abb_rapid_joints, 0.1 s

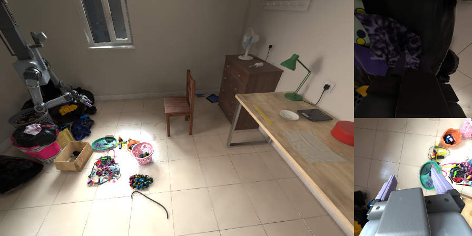R joints -16 8 0 123 -16 -71 21, 445 -250 599, 57 0 -82, 0 -100 0, 94. L joints 6 8 80 52 17 -60 -4, 109 617 296, -7 0 -100, 100 3 -7, 37. Torso joints 193. Base. Camera 733 -2224 1607, 34 72 -60, 90 -43 0
T_ROB_R: MoveAbsJ [-16.3,7.6,0.5,122.5,-16.3,-70.7,21.0], vmax, fine, tool0;
T_ROB_R: g_MoveTo 94.0;
T_ROB_L: MoveAbsJ [6.0,7.8,80.3,52.2,17.3,-60.3,-3.7], vmax, fine, tool0;
T_ROB_L: g_MoveTo 37.2;
Set_torso [193.0];
Set_base [0.0,0.0,0.0];

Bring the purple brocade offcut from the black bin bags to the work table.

T_ROB_R: MoveAbsJ [-16.3,7.6,0.6,122.6,-16.4,-70.7,21.0], vmax, fine, tool0;
T_ROB_L: MoveAbsJ [6.2,8.5,80.6,50.2,16.8,-59.1,-3.4], vmax, fine, tool0;
